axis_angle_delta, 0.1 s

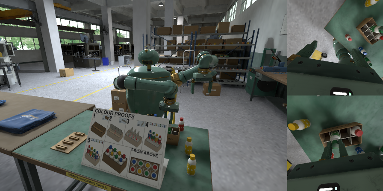R 533 29 997, 0 0 -100, -49 -87 0, 22. L 448 274 1147, 0 0 -100, 0 -100 0, 110. Base. Camera 1319 -252 1432, -94 16 -31, 17 99 -1

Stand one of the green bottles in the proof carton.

right position: 0.1 0.0 -0.5; gripper: 1.7
left position: 0.0 0.0 0.0
